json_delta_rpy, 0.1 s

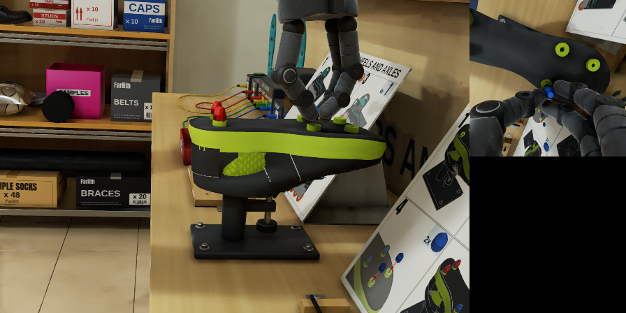R 699 -177 220, 10 -3 -99, 94 32 9, 2, tips 0 -14 176, 15 17 179, -15 2 175. Base. Camera 473 -968 359, 14 96 -26, 99 -13 7

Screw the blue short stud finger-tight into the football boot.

{"arm": {"position": {"x": -0.3, "y": -0.4, "z": -0.3}, "rotation": {"roll": 0.1, "pitch": 0.1, "yaw": 2.5}, "grip": 0.00}}
